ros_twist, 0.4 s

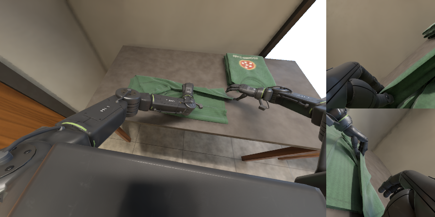R 586 -340 51, 21 38 -90, 46 78 43, 54, tips 13 9 103, 17 76 106, 3 76 106, -11 77 102, -23 77 91. L 609 -81 37, 64 -1 -77, -77 1 -64, 0, tips 20 -35 105, 16 -46 107, 3 -39 103, -10 -38 102, -23 -40 92. Base. Camera 121 8 586, 50 8 -86, 16 -99 0

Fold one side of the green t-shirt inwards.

right_twist: {linear: {x: -0.002, y: -0.022, z: 0.002}, angular: {x: 0.00, y: 0.00, z: 0.00}}
right_gripper: {position: 0.071}
right_thumb: {thumb_x: 0.000, thumb_y: 0.000, thumb_z: 0.000}
right_index: {index_x: 0.000, index_y: 0.000, index_z: 0.000}
right_middle: {middle_x: 0.000, middle_y: 0.000, middle_z: 0.000}
right_ring: {ring_x: 0.000, ring_y: 0.000, ring_z: 0.000}
right_little: {little_x: 0.000, little_y: 0.000, little_z: 0.000}
left_twist: {linear: {x: 0.000, y: 0.000, z: 0.000}, angular: {x: 0.00, y: 0.00, z: 0.00}}
left_gripper: {position: 0.000}
left_thumb: {thumb_x: 0.000, thumb_y: 0.000, thumb_z: 0.000}
left_index: {index_x: 0.000, index_y: 0.000, index_z: 0.000}
left_middle: {middle_x: 0.000, middle_y: 0.000, middle_z: 0.000}
left_ring: {ring_x: 0.000, ring_y: 0.000, ring_z: 0.000}
left_little: {little_x: 0.000, little_y: 0.000, little_z: 0.000}
cmd_vel: {linear: {x: 0.000, y: 0.000}, angular: {z: 0.000}}
